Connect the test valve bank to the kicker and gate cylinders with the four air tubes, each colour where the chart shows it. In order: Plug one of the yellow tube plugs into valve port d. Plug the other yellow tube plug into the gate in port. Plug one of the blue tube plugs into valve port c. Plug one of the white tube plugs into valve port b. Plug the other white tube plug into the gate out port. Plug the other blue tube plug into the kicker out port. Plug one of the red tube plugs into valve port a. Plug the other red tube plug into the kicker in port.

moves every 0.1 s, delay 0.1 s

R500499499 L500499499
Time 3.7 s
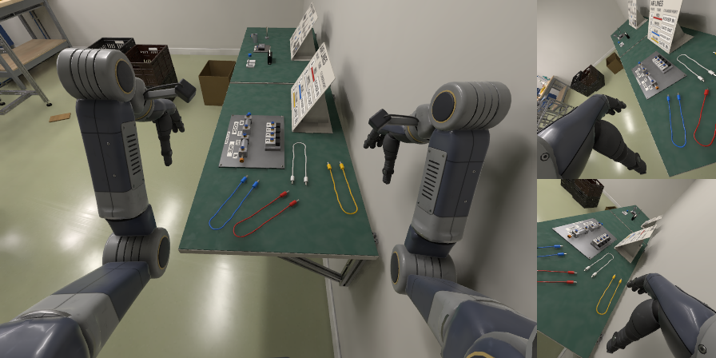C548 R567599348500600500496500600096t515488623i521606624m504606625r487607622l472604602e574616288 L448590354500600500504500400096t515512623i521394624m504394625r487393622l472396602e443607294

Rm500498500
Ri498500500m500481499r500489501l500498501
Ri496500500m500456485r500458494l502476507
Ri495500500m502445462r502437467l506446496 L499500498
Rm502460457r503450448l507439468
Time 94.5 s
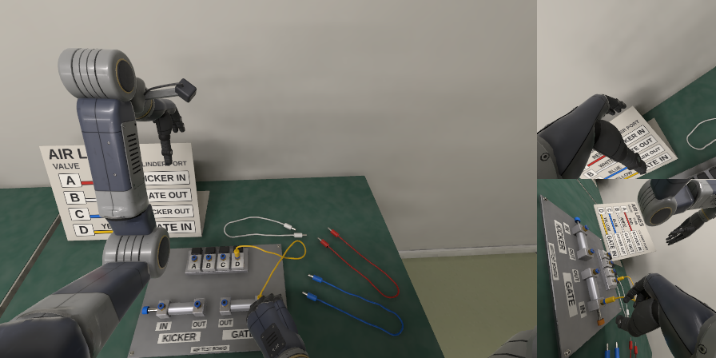C548 R504646278510587549437468570014t515527625i515568626m507544574r490541566l479539559e581614190 L448590354500600500504500400096t515512623i521394624m504394625r487393622l472396602e443607294

R512500500495510511500
R513500501495510511500
R513500502495510511500
R513500503495511511500
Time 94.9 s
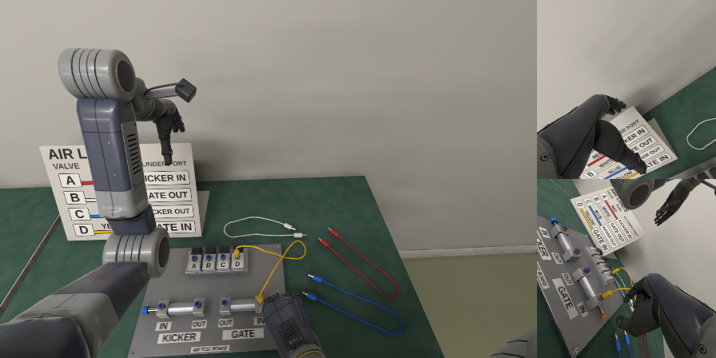C548 R509646279501591541454464581014t515527625i515568626m507544574r490541566l479539559e582609186 L448590354500600500504500400096t515512623i521394624m504394625r487393622l472396602e443607294

R514501504495511511500
R515502504494510512500
R515502505494510512500
R516503506495510511500
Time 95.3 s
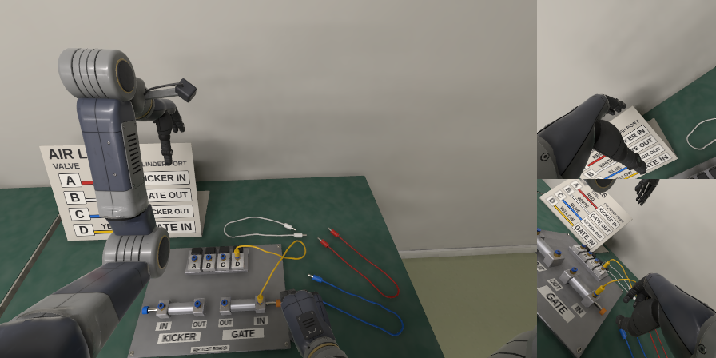C548 R515647281491594533474465590014t515527625i515568626m507544574r490541566l479539559e581605183 L448590354500600500504500400096t515512623i521394624m504394625r487393622l472396602e443607294

R516504505495511511500
R516503506495511511500
R516504506495510511500
R515505506495510511500
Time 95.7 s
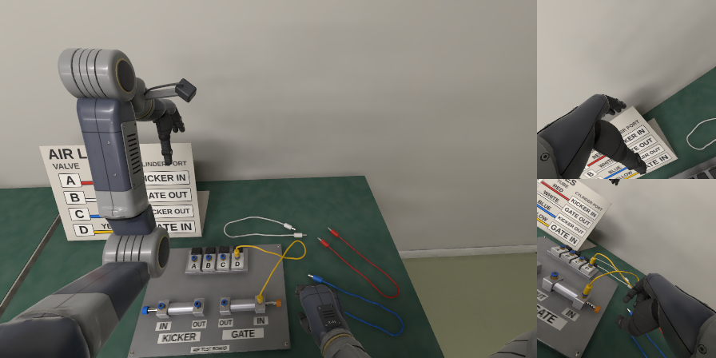C548 R522649284479594528495470595014t515527625i515568626m507544574r490541566l479539559e581603181 L448590354500600500504500400096t515512623i521394624m504394625r487393622l472396602e443607294

R515505507494510511500
R514506507494511511500
R513506507495511511500
R512507507495511511500
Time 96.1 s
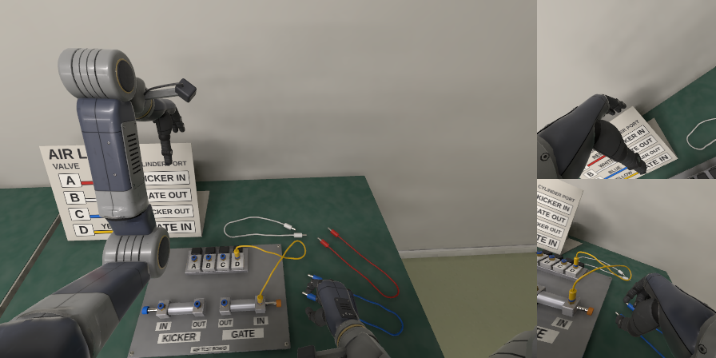C548 R528651287467591525515479597014t515527625i515568626m507544574r490541566l479539559e581603181 L448590354500600500504500400096t515512623i521394624m504394625r487393622l472396602e443607294

R511509507495510511500
R510515508495510511500
R510520509495510511500
R508523510495509510500
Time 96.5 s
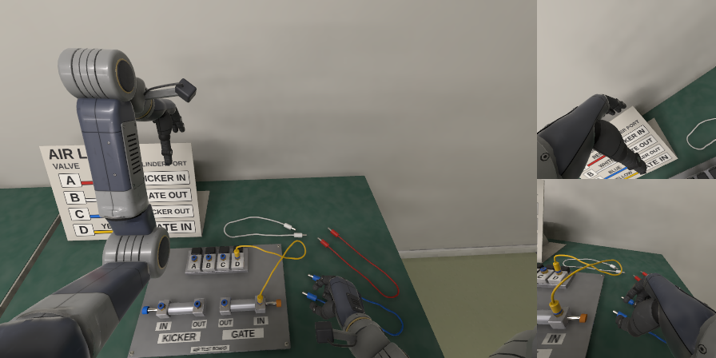C548 R532657291456586523532491594014t515527625i515568626m507544574r490541566l479539559e580606183 L448590354500600500504500400096t515512623i521394624m504394625r487393622l472396602e443607294

R506524509496508509500
R504519507497506507500
R503513504498505504500
R501506502499502502500
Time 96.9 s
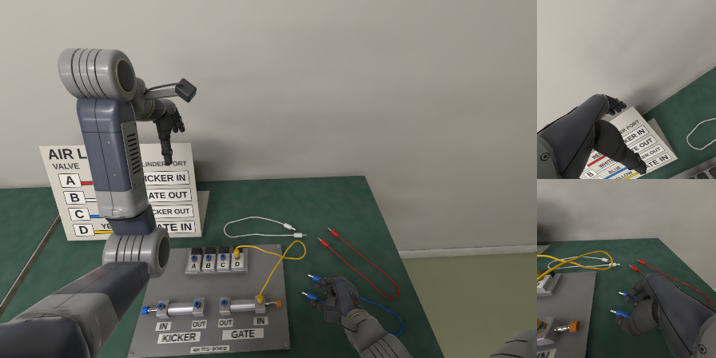C548 R534666294449582524542500591014t515527625i515568626m507544574r490541566l479539559e579611186 L448590354500600500504500400096t515512623i521394624m504394625r487393622l472396602e443607294

hold
hold
hold
R500501498
R499503498
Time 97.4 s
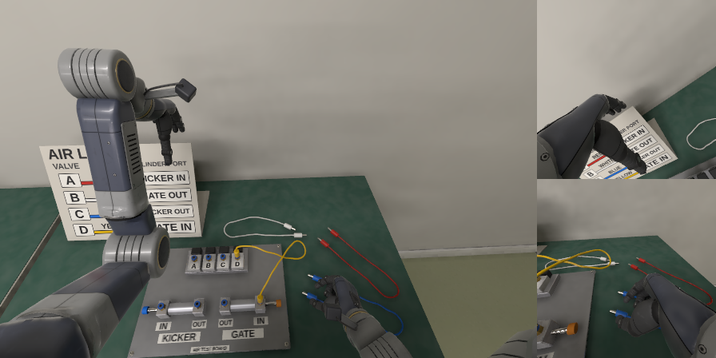C548 R534666295448582524542500591014t515527625i515568626m507544574r490541566l479539559e579611187 L448590354500600500504500400096t515512623i521394624m504394625r487393622l472396602e443607294

R499505498
R499505498
R499505498
R500505499
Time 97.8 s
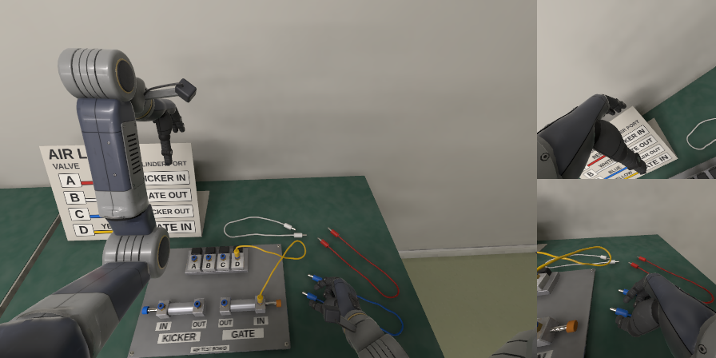C548 R533669294448582523542500591014t515527625i515568626m507544574r490541566l479539559e578611186 L448590354500600500504500400096t515512623i521394624m504394625r487393622l472396602e443607294

R500505499
R500505499
R500505499
R500504499e501502502
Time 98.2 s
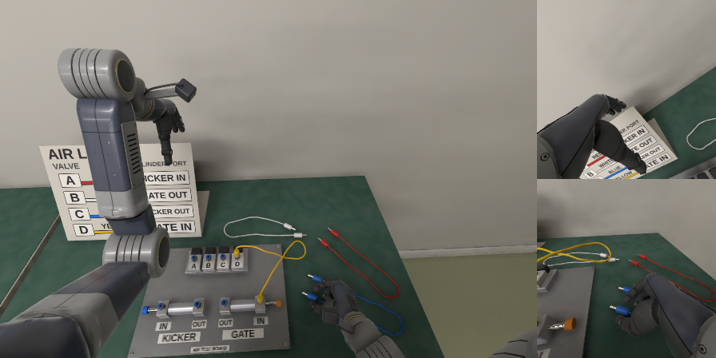C548 R533671294448582523542500591014t515527625i515568626m507544574r490541566l479539559e577612187 L448590354500600500504500400096t515512623i521394624m504394625r487393622l472396602e443607294

R500503499
R500502499
R500502499
hold
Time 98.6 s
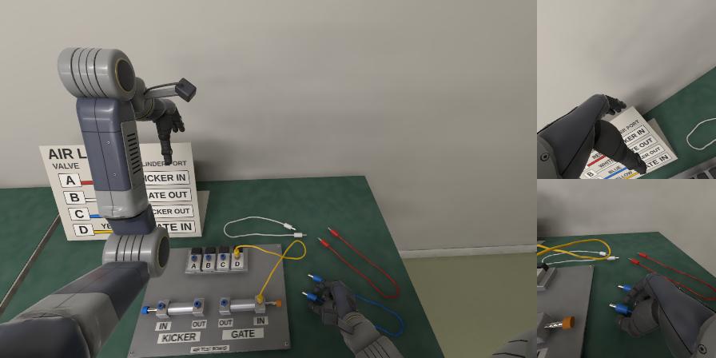C548 R533672294448582524542500591014t515527625i515568626m507544574r490541566l479539559e578612187 L448590354500600500504500400096t515512623i521394624m504394625r487393622l472396602e443607294

R500501499
R500501499
R500501499
hold
R500502499
R500500499
hold
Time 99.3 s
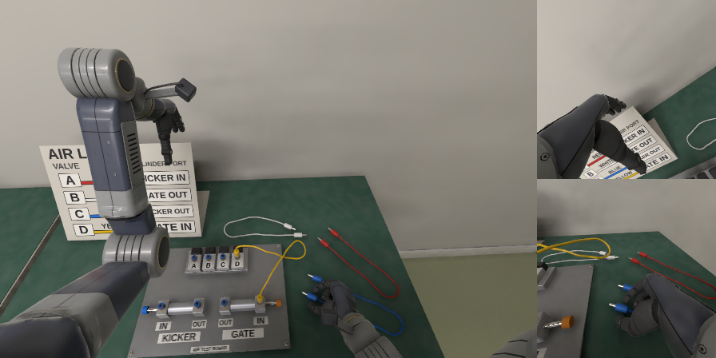C548 R533673294448582523542500591014t515527625i515568626m507544574r490541566l479539559e578612187 L448590354500600500504500400096t515512623i521394624m504394625r487393622l472396602e443607294

Rt499499500
hold
Ri499499499
hold
Rt499504500i500495500
Rt499505500i500496500
Ri501496500
Rt500505500i501495500
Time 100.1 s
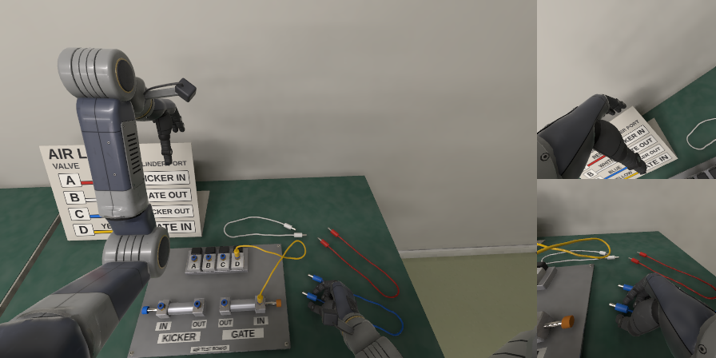C548 R533673294448582523542500591009t515529625i515563625m507544574r490541566l479539559e578612187 L448590354500600500504500400096t515512623i521394624m504394625r487393622l472396602e443607295

R500500500t499505500
Rt499505500i500496500
Rt499506500i500495500
Rt500502499i500499500
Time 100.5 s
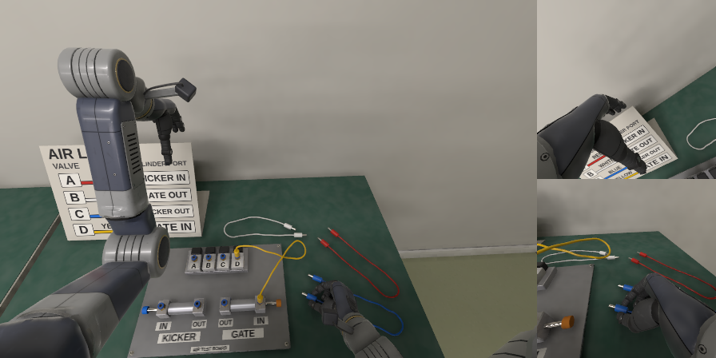C548 R533673294448582523542500591004t516533625i516559626m507544574r490541566l479539559e578612187 L448590354500600500504500400096t515512623i521394624m504394625r487393622l472396602e443607295

Rt500506498i501495498m500500499r500500499
Rt500508497i501493497m500500497r500500497l500500497
Rt500506498i501495498
Rm500500497r500500497
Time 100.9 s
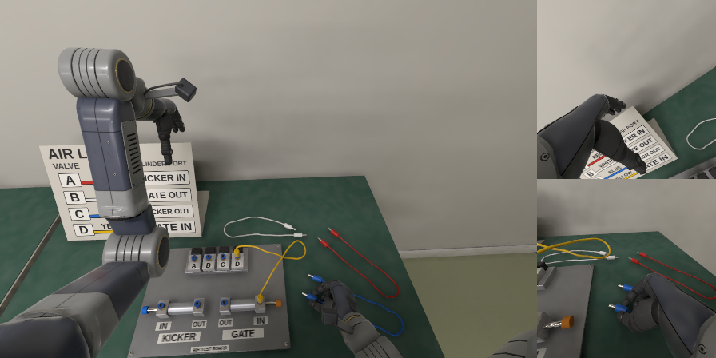C548 R533673294448582523542500591002t516534625i516558625m507544572r490541564l479539558e578612187 L448590354500600500504500400096t515512623i521394624m504394625r487393622l472396602e443607294

Rt499505499m500500497r500500497l500501498
R500500499
R500501499r499501498
hold
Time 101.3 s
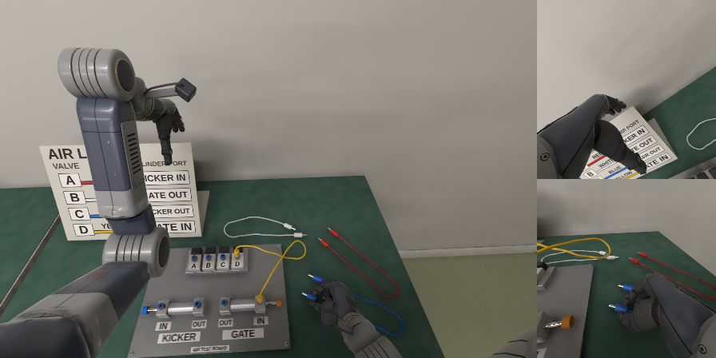C548 R533673294448582524542500591002t516534625i516559625m507544569r490541561l479540555e577612187 L448590354500600500504500400096t515512623i521394624m504394625r487393622l472396602e443607294

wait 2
R500499499t499506499i500494499m500500499
R500496499t499506498
R500489499t500505499i501495499l500500499
R499483499
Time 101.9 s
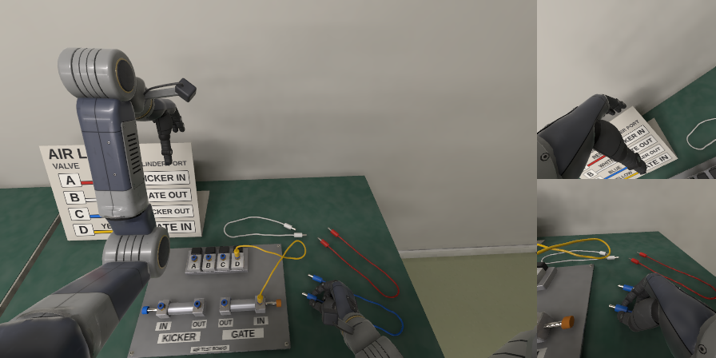C548 R533672294448582523542501591002t515535625i516559626m507544568r490541560l478540555e578612187 L448590354500600500504500400096t515512623i521394624m504394625r487393622l472396602e443607294

R499476499502497497500l501500500
R498471500504494494500t501505498
R497470500505492491500
R495471500506491489500
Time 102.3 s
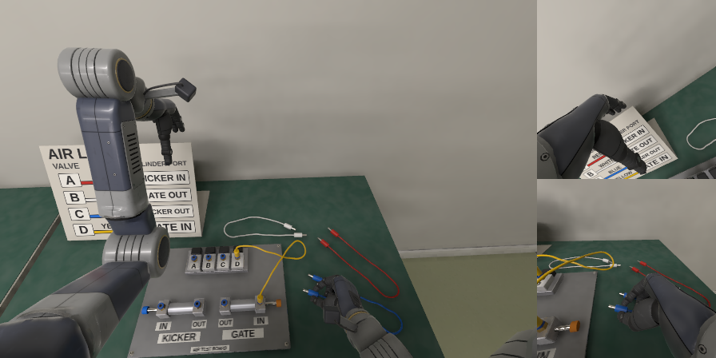C548 R533661294452584524536495593002t515534625i516559626m507544568r490542560l479540555e581609186 L448590354500600500504500400096t515512623i521394624m504394625r487393622l472396602e443607294

R493473500507490489500
R492475500507489489500e514500508
R492477501507489489500
R492480501507489489500
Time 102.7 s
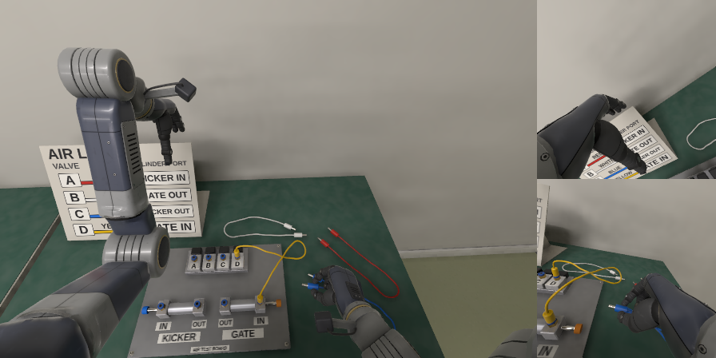C548 R531650295463589526519480596002t515534624i516559626m507544568r490542560l479540555e586609189 L448590354500600500504500400096t515512623i521394624m504394625r487393622l472396602e443607294

R491482501507489489500
R489483502507489489500
R488484502507490490500
R487485503507490490500
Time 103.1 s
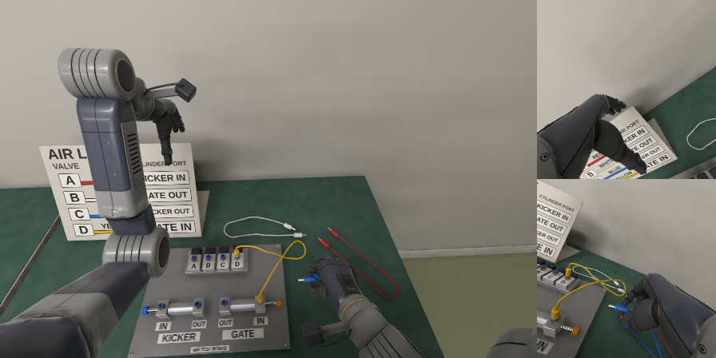C548 R527642296474592530499469595002t515534624i516559626m507544568r490542560l479540555e588612194 L448590354500600500504500400096t515512623i521394624m504394625r487393622l472396602e443607294

R486486504507489489500
R484486505507489489500
R483487505506490489500
R483488505506490489500
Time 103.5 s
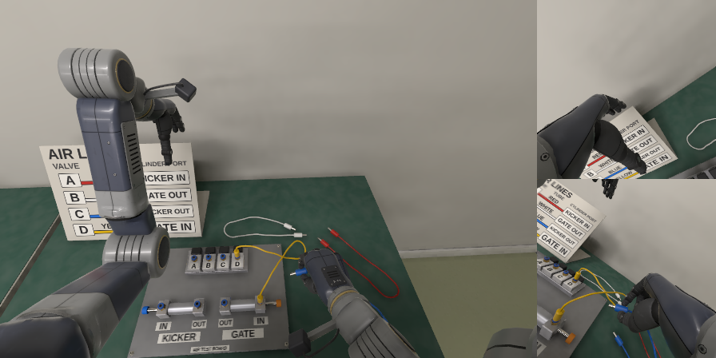C548 R521636299484592536478461590002t515534624i516559626m507544568r490542560l479540555e588620203 L448590354500600500504500400096t515512623i521394624m504394625r487393622l472396602e443607294

R482489505507489489500
R482491506507489489500
R482494506507489489500
R481496506507489489500
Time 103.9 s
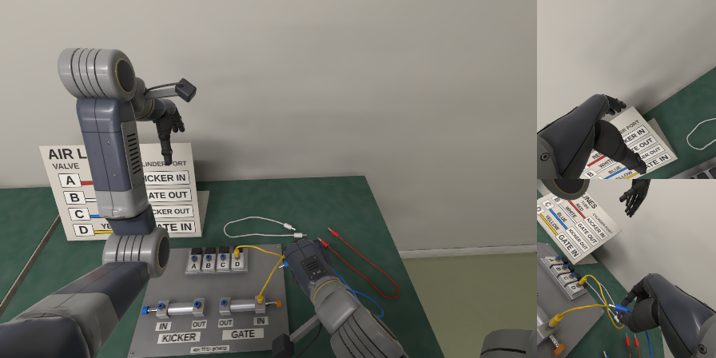C548 R513632302493590543458458580002t516535624i516559626m507544568r490542560l479540555e584627214 L448590354500600500504500400096t515512623i521394624m504394625r487393622l472396602e443607294

R481498506507490489500
R481499506507490489500
R480501506507489489500
R479502507507489489500
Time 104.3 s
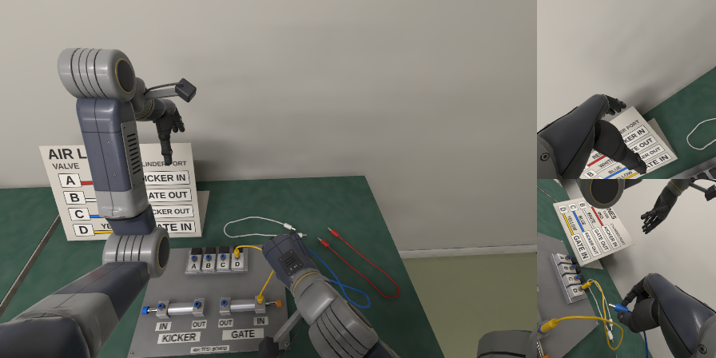C548 R505631305501586552439460568002t516535624i516559626m507544568r490542560l479540555e578632221 L448590354500600500504500400096t515512623i521394624m504394625r487393622l472396602e443607294

R478502508507489489500
R478502509506489490500
R477502509506490490500
R477503508507490489500
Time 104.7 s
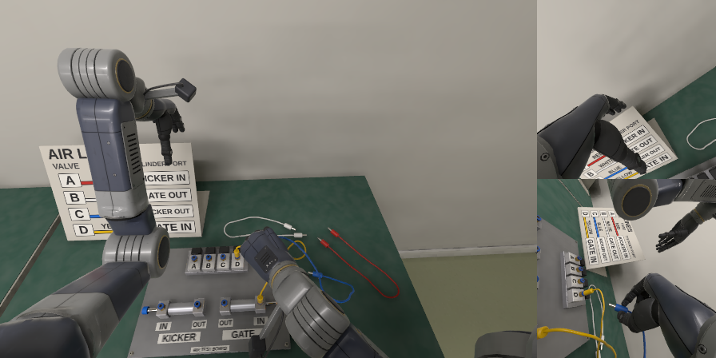C548 R496632310505580560422465553002t516535624i516558626m507544568r490542560l479540555e570636228 L448590354500600500504500400096t515512623i521394624m504394625r487393622l472396602e443607294

R477503508507489489500
R477504507507489489500
R477505506507489490500
R477505504507489490500
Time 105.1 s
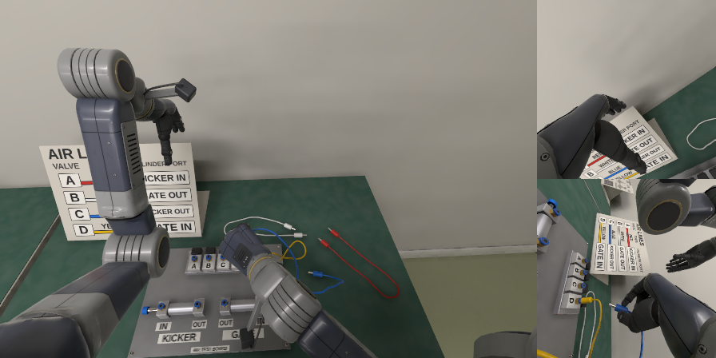C548 R486634314508572569410476536001t516535624i516558626m507544568r490542560l479540555e562637233 L448590354500600500504500400096t515512623i521394624m504394625r487393622l472396602e443607294

R478507503507490490500
R477510502506490490500
R478519501506490490500
R479527500506491491500
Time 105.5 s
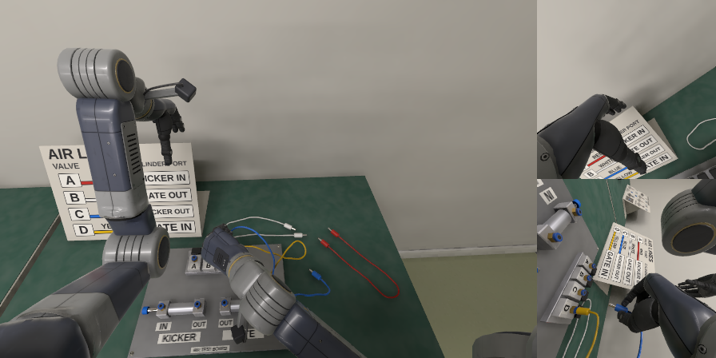C548 R475637316508564577403488520001t516535624i516558626m507544568r490542560l479540555e557638237 L448590354500600500504500400096t515512623i521394624m504394625r487393622l472396602e443607294

R487528499505493493500
R495525498503495495500
R500520499502496497500
R501514499501497498500
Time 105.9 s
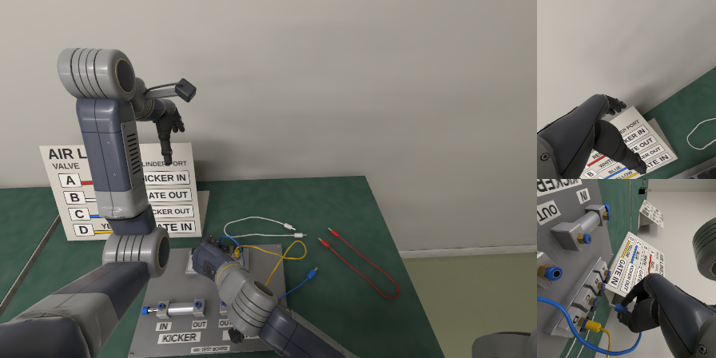C548 R470649316506558581401497510001t516535624i516558626m507544568r490542560l479540555e558638236 L448590354500600500504500400096t515512623i521394624m504394625r487393622l472396602e443607294

R501507499
hold
R500500499
hold
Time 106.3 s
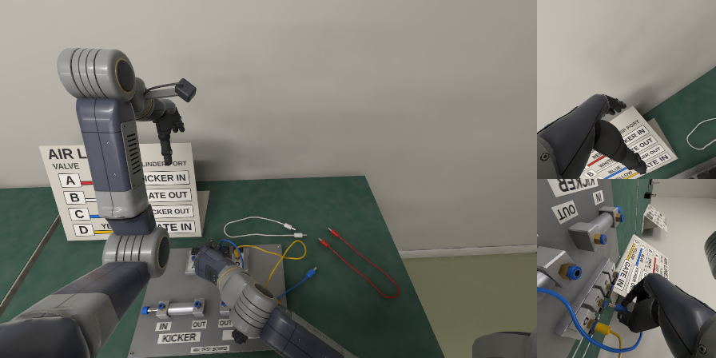C548 R470652317506557582400498508001t516535624i516558626m507544568r490542560l479540555e559638236 L448590354500600500504500400096t515512623i521394624m504394625r487393622l472396602e443607294

hold
hold
hold
hold
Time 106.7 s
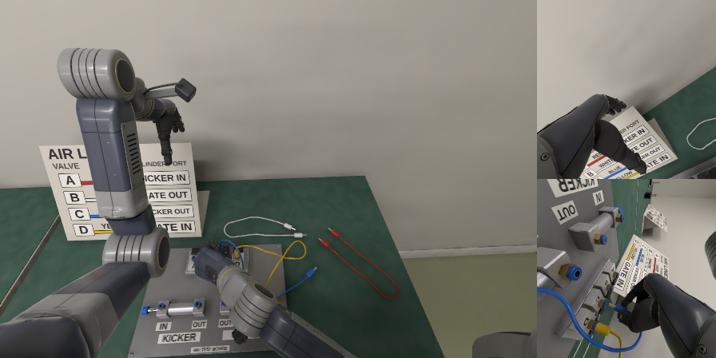C548 R470652317506557582400498508001t516535624i516558626m507544568r490542560l479540555e559638236 L448590354500600500504500400096t515512623i521394624m504394625r487393622l472396602e443607294

hold
hold
R501500499503500500500
R502502498506500500500
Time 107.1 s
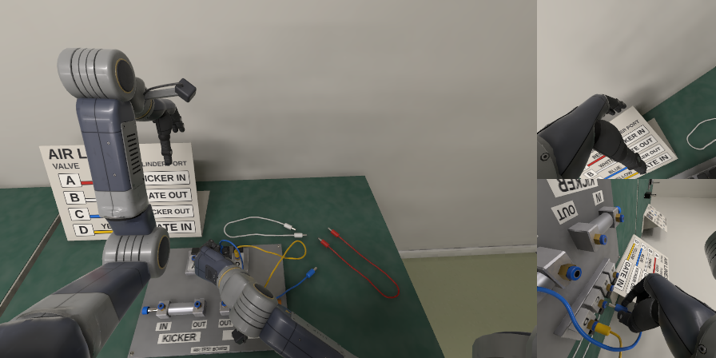C548 R470652317506557582400498508001t516535624i516558626m507544568r490542560l479540555e559638236 L448590354500600500504500400096t515512623i521394624m504394625r487393622l472396602e443607294

R502503497507500500500
R501501497507500500500
R501501497507500500500
R501502497506500500500
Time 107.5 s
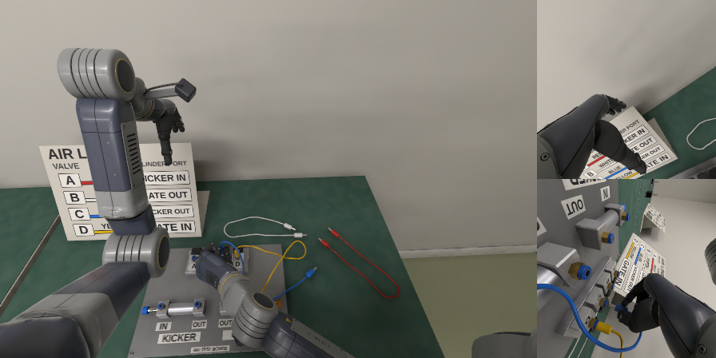C548 R471652316506548587400498508001t516535624i516558626m507544568r490542560l479540555e562637234 L448590354500600500504500400096t515512623i521394624m504394625r487393622l472396602e443607294

R500502498504500500500
hold
hold
R501499499
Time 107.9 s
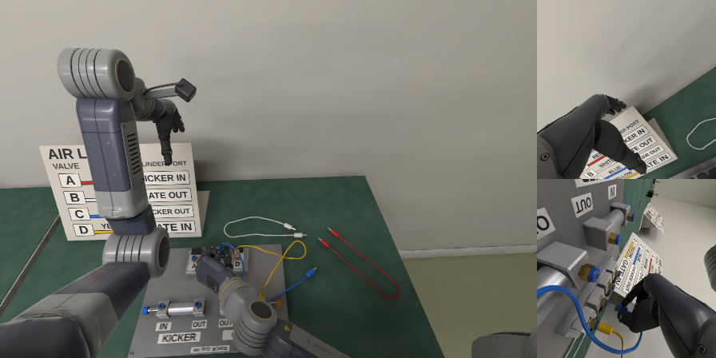C548 R471653316506544590400497508001t516535624i516558626m507544568r490542560l479540555e563637234 L448590354500600500504500400096t515512623i521394624m504394625r487393622l472396602e443607294

hold
R500500498501500499500t501505499i500495498
R500501497502500498500i500494498
R500501498
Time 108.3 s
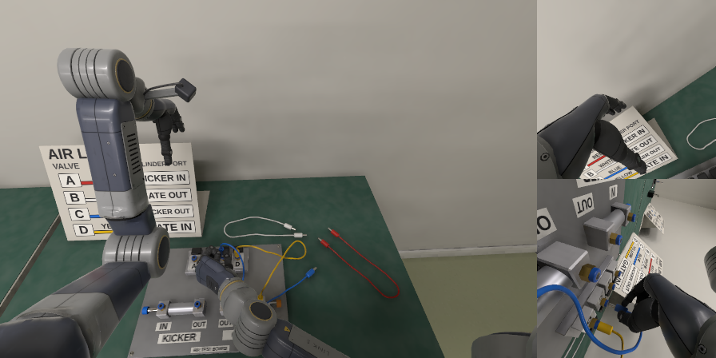C548 R471653316506543590400499508001t516535624i516558625m507544568r490542560l479540555e563637234 L448590354500600500504500400096t515512623i521394624m504394625r487393622l472396602e443607294

R500502499m500500499
R500502499r500500499l500500499
R500503499
R501503499
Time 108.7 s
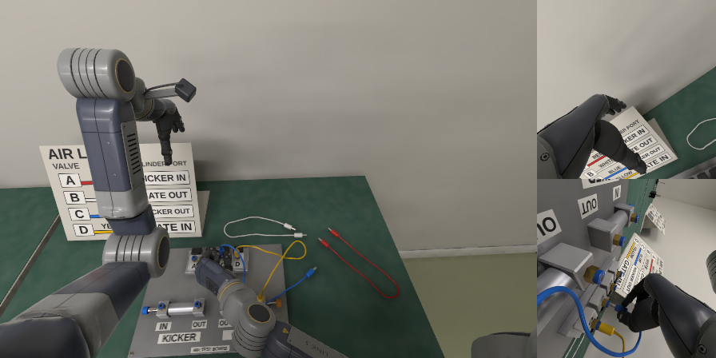C548 R471654316507543590400499508001t516535624i516557625m507544567r490541560l478540554e563637234 L448590354500600500504500400096t515512623i521394624m504394625r487393622l472396602e443607294

R501502499
R501502499
R500503499
R500504499
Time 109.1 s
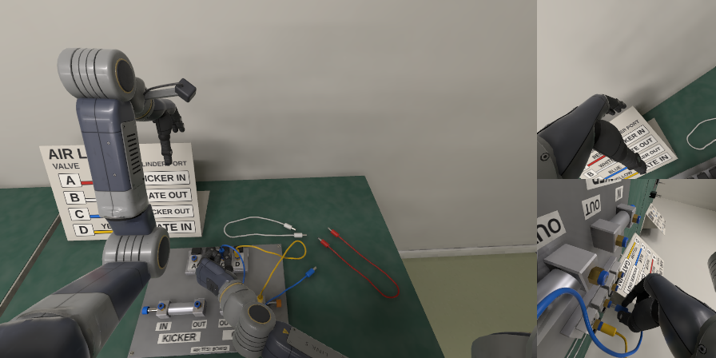C548 R471655316506542590400499508001t515535624i516557625m507544567r490541559l478540554e563637234 L448590354500600500504500400096t515512623i521394624m504394625r487393622l472396602e443607294

R501504499t502507498i501494498l500501500
R501504499t502508498i501493498m500500499r500501499l500501499
R501503500t501505499i501496499m500500498
Rt500502499m500500499
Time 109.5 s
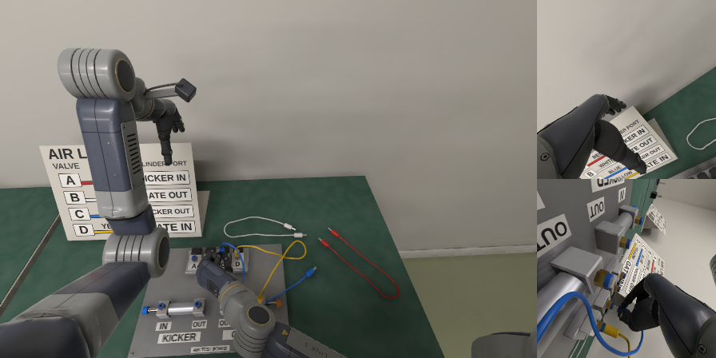C548 R471657315506542590400499508000t516539624i516554624m507544566r490542559l478541553e563637234 L448590354500600500504500400096t515512623i521394624m504394625r487393622l472396602e443607294

R501501500t501503499
Ri500497498
Rt500505499i500497499
Rt500504499
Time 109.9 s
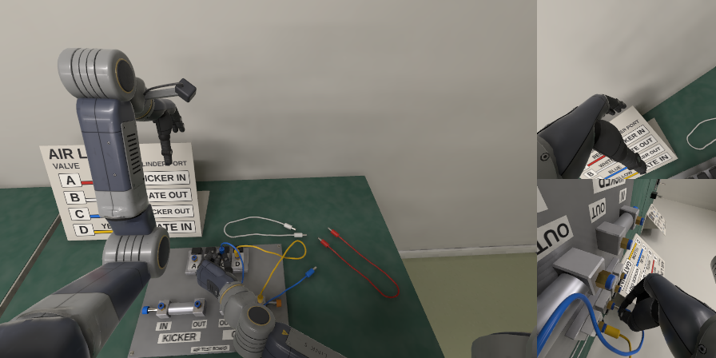C548 R471657315506543590400499508000t516539623i517554624m507544566r490542559l478541553e563637234 L448590354500600500504500400096t515512623i521394624m504394625r487393622l472396602e443607294

Rt500501500i500501500m500500502r500499501l501500501
Rt500495501i499506501r500498503l500500502
Rt500491501i499509501m499500507r500499503l501498506
Rt500490501i499509501r500497504
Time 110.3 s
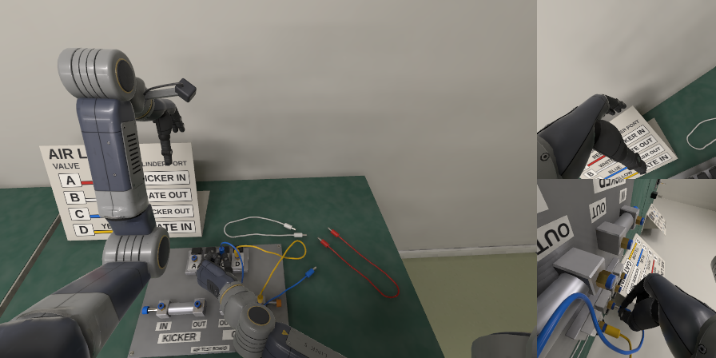C548 R471657316507543590400499508001t515536624i516559625m507544569r490541561l478540555e563637234 L448590354500600500504500400096t515512623i521394624m504394625r487393622l472396602e443607294

R500499499m500500505r500498503
Rt500497500m500500502r500500502l500500502
Rr500501501
Rt500501500r500501501
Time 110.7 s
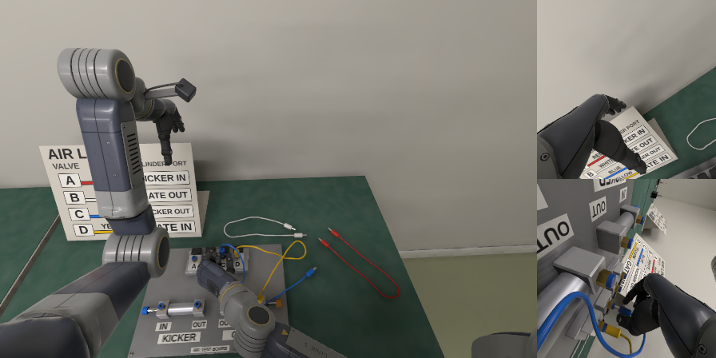C548 R471657315507543590400499508010t515529624i515564625m506544574r490540564l479539560e563637234 L448590354500600500504500400096t515512623i521394624m504394625r487393622l472396602e443607294

R501495500497500500500r500500502
R501492500494500500500
R500490501492501500500r500500501
R501489501492501500500
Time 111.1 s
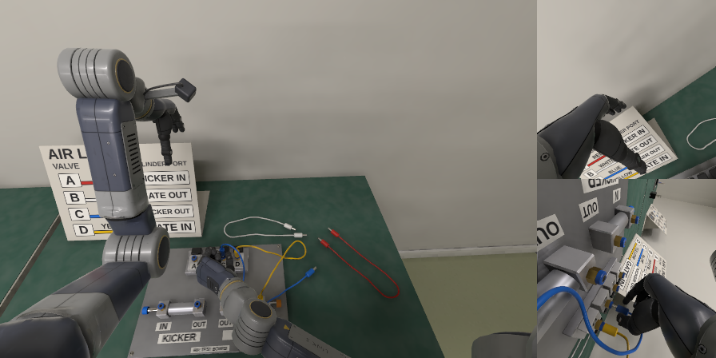C548 R471655316507549587400500508009t515530624i515564625m506544574r490540566l479539560e561637235 L448590354500600500504500400096t515512623i521394624m504394625r487393622l472396602e443607294

R501489502491500501500
R501490503491500501500
R500491503493500500500
R501493502495500500500
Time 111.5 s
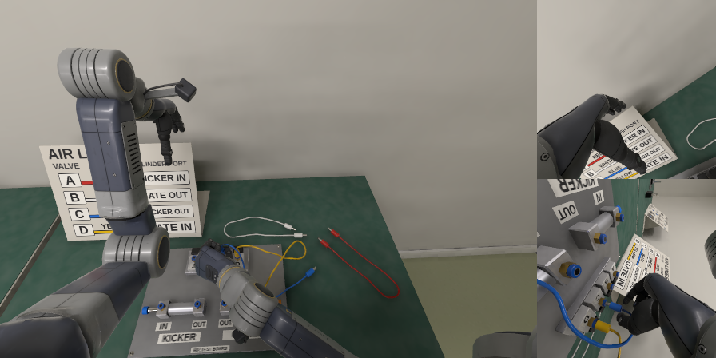C548 R471651317507560580400500508009t515530624i515564625m506544574r490540566l479539560e557638237 L448590354500600500504500400096t515512623i521394624m504394625r487393622l472396602e443607294

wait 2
R500500499
hold
Rt500504500i500497500
R501500499t500505500i500496500
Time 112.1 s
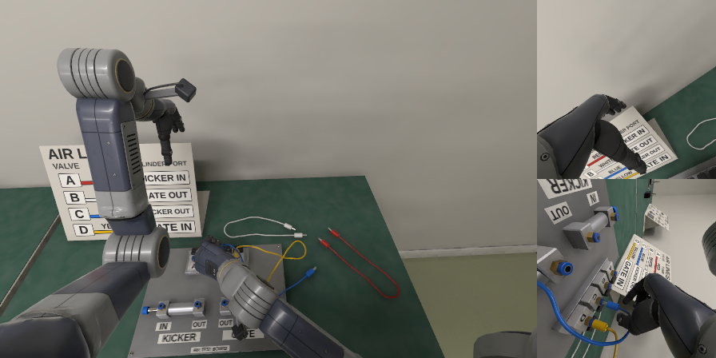C548 R471650317507561579400500509008t515531624i515564625m506544574r490540566l479539560e557638237 L448590354500600500504500400096t515512623i521394624m504394625r487393622l472396602e443607294

Ri500496500
R501501499t500504500i501496500
R501501499t500503500i501496500
R501502499t500501500i500498500
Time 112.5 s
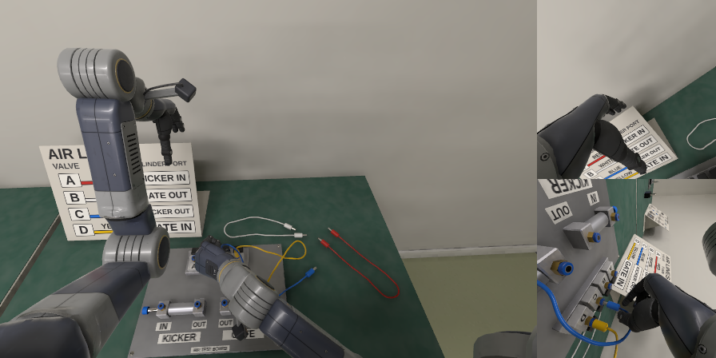C548 R471650317507561579400500509000t515536624i516559625m506544574r490540566l479539560e557638237 L448590354500600500504500400096t515512623i521394624m504394625r487393622l472396602e443607294

R501502499t500506498i500494498m500500499r500501499l500500499
R500503499t500501500i500499500m500499500r500501500
R500503499t500505499i501495499m500500499r500500499
R501504499t501506498i501494498m500500497r500500497l501500497
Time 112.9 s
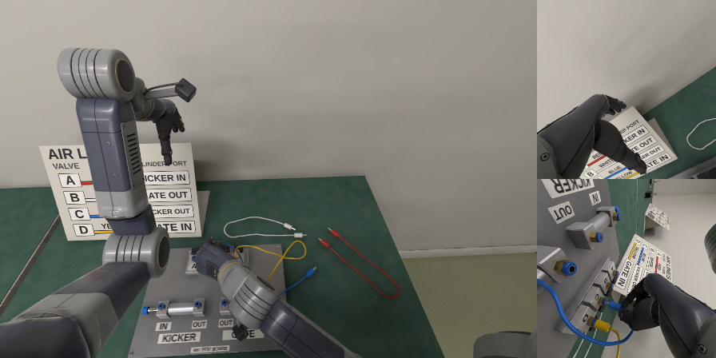C548 R471651317507561579400500509000t515538624i516557625m506544574r490540566l479539559e557638237 L448590354500600500504500400096t515512623i521394624m504394625r487393622l472396602e443607294

R501505499m500500497
R501506499t501506498i501494498m500500497r500500497
R501505499m500500497r500500497l500501498
R502506499m500500497
